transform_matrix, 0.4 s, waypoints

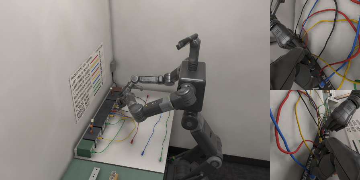R 578 -239 37, 61 8 -79, -4 100 7, 6, tips 17 32 106, 18 63 108, 6 44 67, -10 42 59, -21 40 54. L 548 -78 55, 61 20 -77, 0 97 24, 7, tips 18 -31 107, 18 -63 108, 6 -43 74, -10 -40 66, -22 -39 59. Base. Camera 14 1551 1296, 20 -83 -53, -97 -23 -1
right matrix: -0.792 -0.040 0.610 0.578 0.011 0.997 0.079 -0.239 -0.611 0.069 -0.789 0.037; gripper: 0.006; thumb: 0.017 0.032 0.106; index: 0.018 0.063 0.108; middle: 0.006 0.044 0.067; ring: -0.010 0.042 0.059; little: -0.021 0.040 0.054
left matrix: -0.790 -0.004 0.613 0.548 0.147 0.970 0.195 -0.078 -0.596 0.244 -0.765 0.055; gripper: 0.007; thumb: 0.018 -0.031 0.107; index: 0.018 -0.063 0.108; middle: 0.006 -0.043 0.074; ring: -0.010 -0.040 0.066; little: -0.022 -0.039 0.059
base: 0.000 0.000 0.000

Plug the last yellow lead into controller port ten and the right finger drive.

right matrix: -0.789 -0.004 0.614 0.571 0.045 0.997 0.063 -0.236 -0.613 0.077 -0.787 0.030; gripper: 0.008; thumb: 0.017 0.030 0.107; index: 0.018 0.062 0.108; middle: 0.006 0.044 0.066; ring: -0.010 0.042 0.058; little: -0.021 0.040 0.053
left matrix: -0.790 -0.004 0.614 0.548 0.147 0.970 0.195 -0.078 -0.596 0.244 -0.765 0.055; thumb: 0.017 -0.031 0.107; ring: -0.010 -0.040 0.065; little: -0.021 -0.039 0.060
